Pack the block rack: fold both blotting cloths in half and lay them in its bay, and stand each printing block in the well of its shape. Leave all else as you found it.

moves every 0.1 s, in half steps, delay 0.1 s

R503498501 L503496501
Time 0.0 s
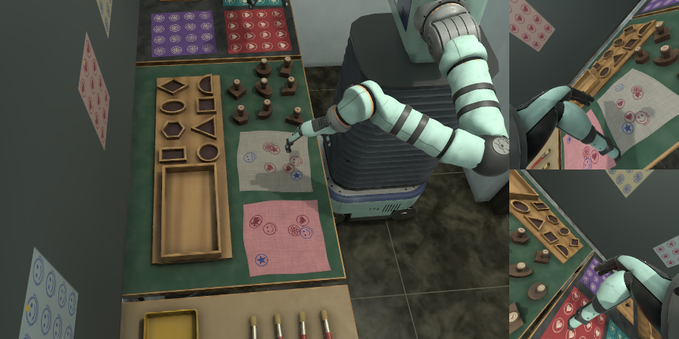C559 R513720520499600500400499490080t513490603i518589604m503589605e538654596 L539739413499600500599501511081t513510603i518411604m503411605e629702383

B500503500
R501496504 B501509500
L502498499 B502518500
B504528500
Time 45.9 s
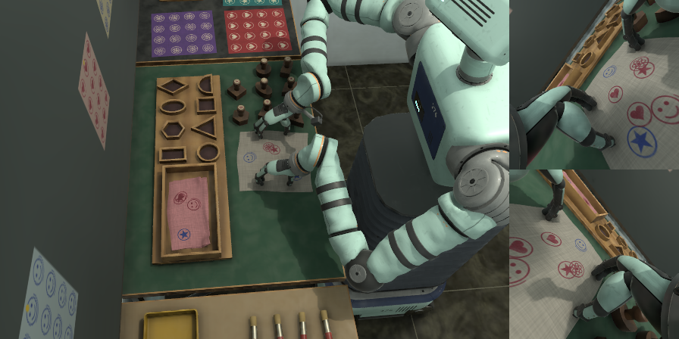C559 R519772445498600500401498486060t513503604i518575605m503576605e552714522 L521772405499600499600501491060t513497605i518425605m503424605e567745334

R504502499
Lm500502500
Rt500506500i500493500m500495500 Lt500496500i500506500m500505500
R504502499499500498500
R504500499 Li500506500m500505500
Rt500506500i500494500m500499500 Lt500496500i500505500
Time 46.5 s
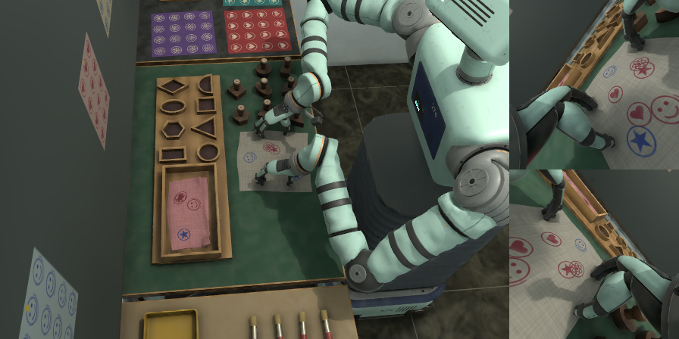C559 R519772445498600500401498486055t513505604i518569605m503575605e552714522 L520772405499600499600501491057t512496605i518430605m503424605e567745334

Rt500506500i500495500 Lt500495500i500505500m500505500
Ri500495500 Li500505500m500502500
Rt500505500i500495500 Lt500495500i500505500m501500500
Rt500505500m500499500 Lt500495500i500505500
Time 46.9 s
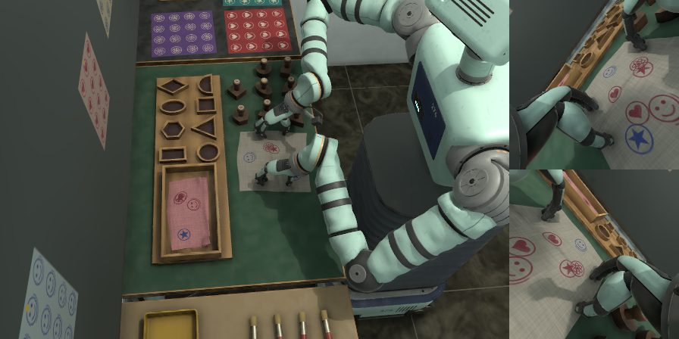C559 R519771445499600500401498486049t513508604i518564605m503576605e552714522 L520772406499600499600501491051t512494605i518434605m503425605e567746334

R502502499t500505500i500496500 Li500505500
Ri500496500 Lt500495500i500505500
Rt500505500i500496500 Lt500495500i500505500
R502500499i500496500m500499500 Lm499500500
Ri500495500 Lt500495500i500501500
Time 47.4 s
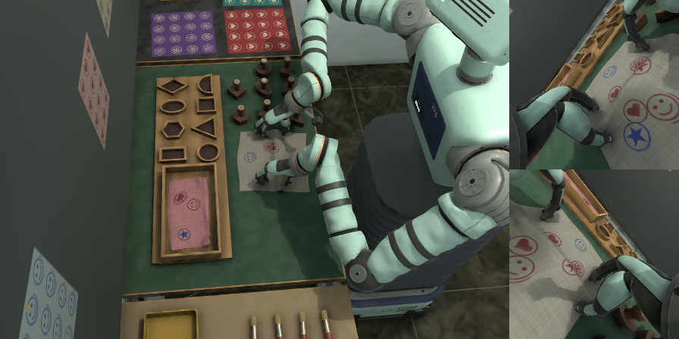C559 R519771445499600500401499486046t513509604i518560605m503576605e552714522 L521772405499600499600501491047t512490605i518436606m504425605e567745334

Rt500505500
R502502499t500505500i500495500 Lt500496500
Ri500494500 Lt500496500
R504500499t500504500i499499499 Lt500496500
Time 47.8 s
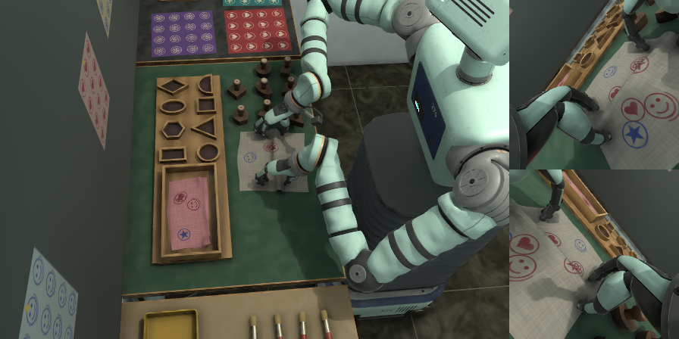C559 R519771445498600499401498486041t513513605i518559606m503575605e552714522 L521772405499600499600501491045t512488605i518436606m503425605e567746334

Rt500504500 Lt500496500
Rt500504500 Lt500495500
R502502499t500504500
Rt500504500i500501500 L499500498
R500500500t500505500 Lt501492499i500507499m500503500
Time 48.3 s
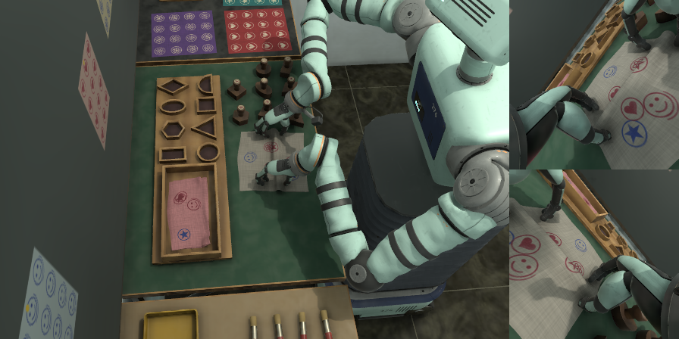C559 R520771445499600499401499486037t512516605i517558605m503576605e552714522 L521772405499600499600501491044t512487605i518435606m503425605e567746334

Ri500502501 Lt501484497i499512498m500506500
Rt500506499 Lt502478494i499516496m500509499
Rt501506499i500498500m500498500 L502500499t502480494i499514496m500509499
Rt501515497i500492498m500495500 Lt501487495i500510497m500510499
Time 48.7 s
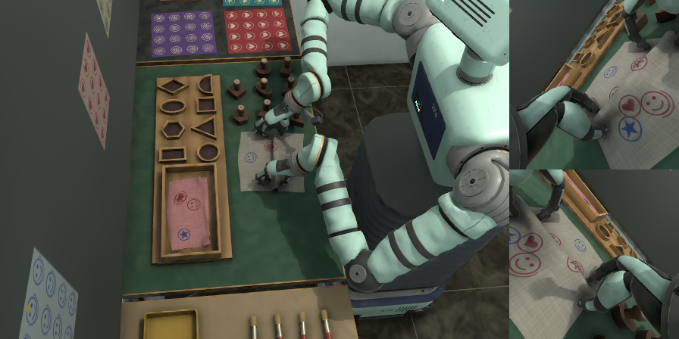C559 R519771445499600499401499486038t512517605i517559606m503576605e552714522 L520772405499600499600501491024t513474603i517446604m503428605e567745334

Rt502521494i500487496m500492500 L502500499t501492498i500507499m500508499
Rt502521493i500487496m500491499 L502500499t500495499m500506499
Ri500491497m500491499 Lt500494499i500507499m500506500
Rt501507498i500494499m500492499 L504500499t501492498i500508498m500506500
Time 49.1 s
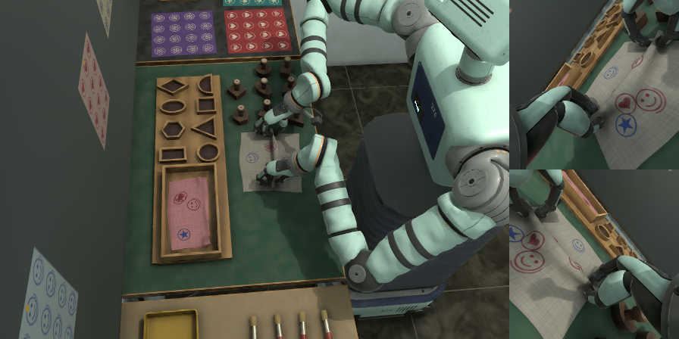C559 R519772445499600499401499486012t514535600i517548602m503572605e552714522 L520772405499600499600501491008t514464600i517452603m503436604e567746334

R504500499m500494500 Lt501491497i500509497m500506500
Rt501507498i499493498 Lt501490496i499510496m500507499
Rt501509497i499491497m500495500 Lt501490496i499511496
R504502499 Lt501489496m500504499
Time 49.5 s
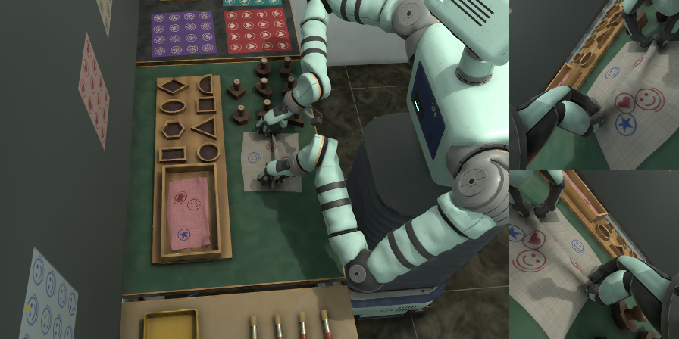C559 R519772445499600499401498486007t514537601i518548603m503566604e552714522 L520772405499600499600501491005t514464601i518452604m503441604e567746334

Rt501509496m500495499 Li500512496m500503500
Rt501510496i500489496m500494499 Lt501488495
R502500499 L502502499i499513495m500502500
Lt501487495m500503500
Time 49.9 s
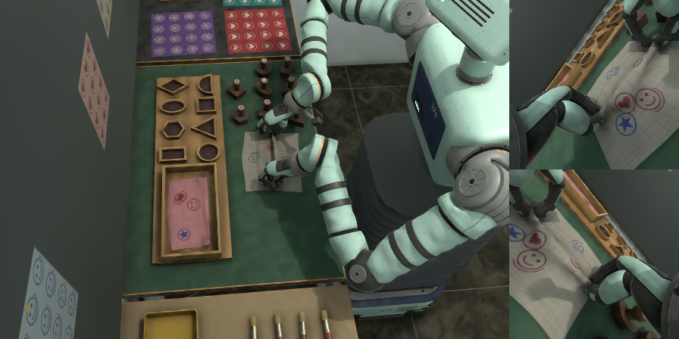C559 R519772445498600500401498486006t514537601i517548604m503563604e552714522 L520772405499600499600501491003t514464602i518453604m503445604e567746334

Rt501511496 Li499514495
R504502499i499488496m500499500
Rt501511495m500499500 L501500497t502486494
R502500499t501512495i499487495m500498500 Li498514494m500502499
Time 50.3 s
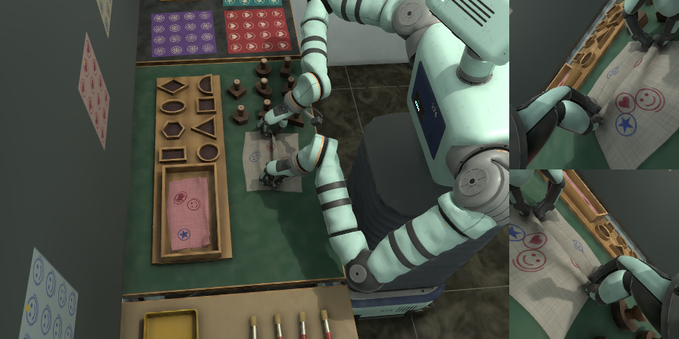C559 R519772445498600499401498486003t514538601i518548604m503559603e552714522 L520772405499600499600501491000t514463602i519454605m503447604e567745334

Lt501485493
Ri500486495
Rt502513495m500499500 Li495512495
Rt502513494 L503500501m500502500
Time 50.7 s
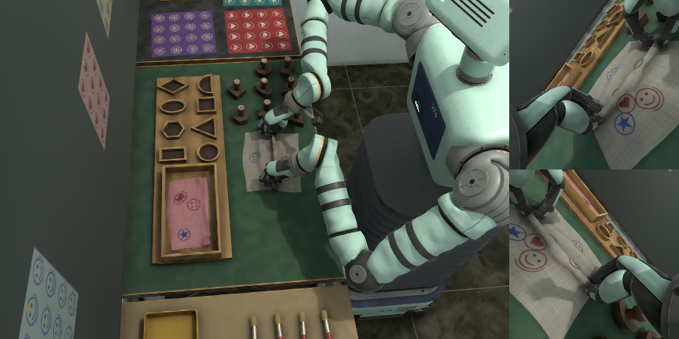C559 R519772445499600499401499486002t513537602i517548605m503557603e552714522 L520772405499600499600501491000t512461601i522456604m503448603e567746334

Rt502514494i499486494m500499500
Ri498485494m500498500 L501502497i496512495
R503500497 Li496513494
Rt501514494
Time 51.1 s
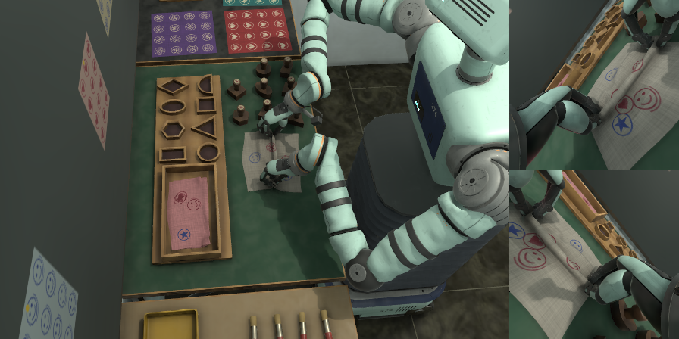C559 R519772445499600499401498486002t514537602i518547605m503556603e552714522 L520772406499600499600501491000t511461601i520456605m503449603e567746335

Rt503515494 Lt505487494
L500500494i501514494
Rt503516493i501484493m500499500
L500502494
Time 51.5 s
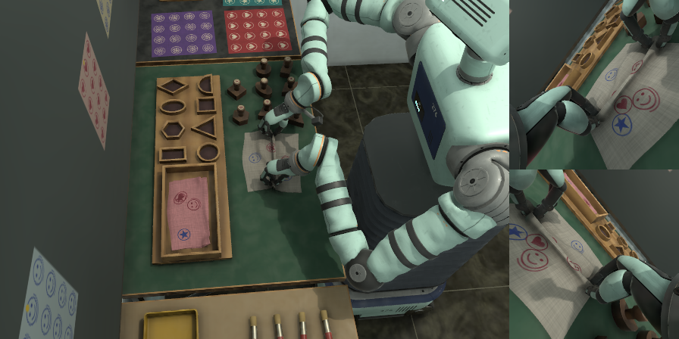C559 R520771444499600499401499486001t512538602i515548605m503555603e552714522 L521772406499600499600501490000t507461601i515455605m503449604e567746335

hold
hold
R501502502
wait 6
R500500500 L501500496
R500498500 L501498496
R500496500 L501496496
